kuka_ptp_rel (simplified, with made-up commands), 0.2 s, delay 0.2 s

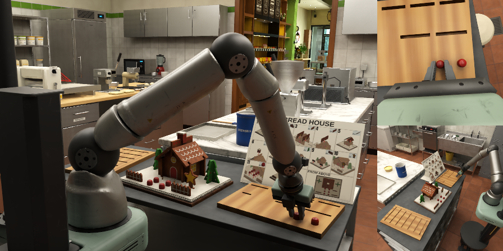R joints 64 49 26 106 11 6 -55, 510 -366 36, 49 -6 -87, -11 -99 0, 21. Torso joints 580. Base. Camera -562 -598 525, 85 49 -20, 50 -87 1

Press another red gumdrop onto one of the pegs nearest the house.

PTP_REL {A1 -0.24, A2 -1.92, A3 0.04, A4 0.90, A5 0.37, A6 0.75, A7 0.65}
GRIP(0.3)
